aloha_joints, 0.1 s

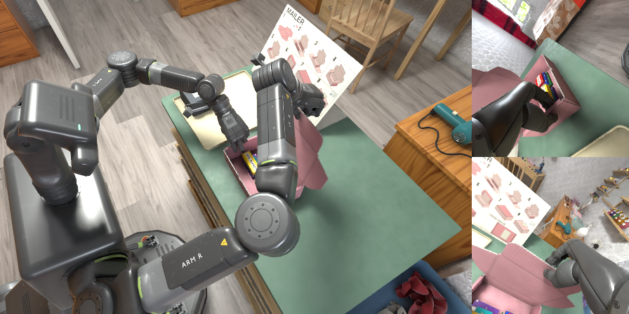R joints 124 11 -93 70 73 -79 62, 660 -9 273, 8 -1 -100, 100 -3 8, 0, tips 15 39 124, 24 51 126, 6 51 125, -10 41 57, -22 40 52. L joints 90 48 -81 101 104 -54 -53, 529 114 63, 24 -8 -97, 6 100 -7, 3, tips 16 -37 124, 25 -55 126, 7 -55 124, -10 -41 57, -21 -40 52. Torso joints 156. Base. Camera 241 -388 876, 27 48 -84, 87 -49 0
[1.579, 0.846, -1.405, 1.757, 1.812, -0.948, -0.920, 0.03, 0.016, -0.037, 0.124, 0.025, -0.055, 0.126, 0.007, -0.055, 0.124, -0.010, -0.041, 0.057, -0.021, -0.040, 0.052, 2.166, 0.196, -1.615, 1.218, 1.274, -1.377, 1.086, 0.00, 0.015, 0.039, 0.124, 0.024, 0.051, 0.126, 0.006, 0.051, 0.125, -0.010, 0.041, 0.057, -0.022, 0.040, 0.052, 0.156, 0.000, 0.000, 0.000]

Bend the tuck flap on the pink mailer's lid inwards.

[1.581, 0.844, -1.406, 1.758, 1.810, -0.948, -0.918, 0.00, 0.021, -0.077, 0.101, 0.018, -0.032, 0.115, 0.005, -0.038, 0.114, -0.011, -0.042, 0.056, -0.021, -0.040, 0.052, 2.167, 0.201, -1.613, 1.225, 1.275, -1.379, 1.087, 0.00, 0.021, 0.077, 0.101, 0.017, 0.029, 0.115, 0.004, 0.032, 0.113, -0.010, 0.041, 0.057, -0.022, 0.041, 0.051, 0.156, 0.000, 0.000, 0.000]
